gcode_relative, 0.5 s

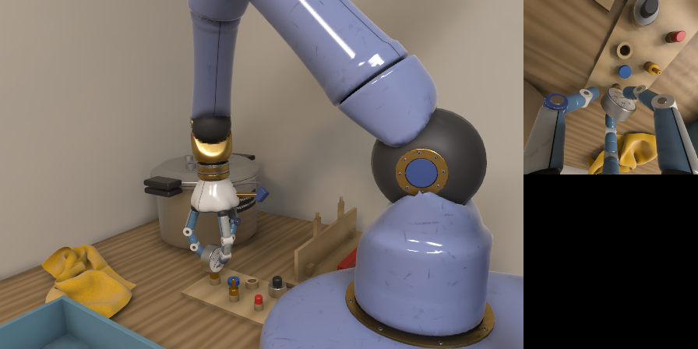R 418 -210 72, 0 0 -100, 25 97 0, 42, tips 0 -28 147, 25 15 147, -26 15 147. Base. Camera 80 455 413, 33 -91 -25, -94 -34 -3

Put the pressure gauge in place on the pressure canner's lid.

G91 G1 X-0.5 Y-0.1 Z-5.1 A0.0 B0.0 C0.0 S9.5
M100 (thumb) 0.0 5.8 -1.4
M100 (index) -6.4 -3.6 -1.6
M100 (middle) 5.9 -3.4 -1.5
